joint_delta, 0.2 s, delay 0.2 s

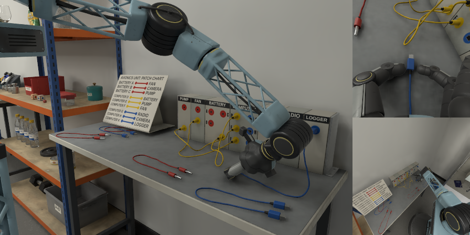R joints 54 100 -48 53 -85 -96 102, 426 -630 12, 56 53 -63, 77 -61 17, 24, tips 0 -25 158, 30 122 160, 0 22 160, -30 124 157. Torso joints 791. Base. Camera -469 -713 412, 92 31 -24, 32 -95 -1

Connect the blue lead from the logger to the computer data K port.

R500501501501501502498490t500505500i500504497m500495499r500500500 B500500500
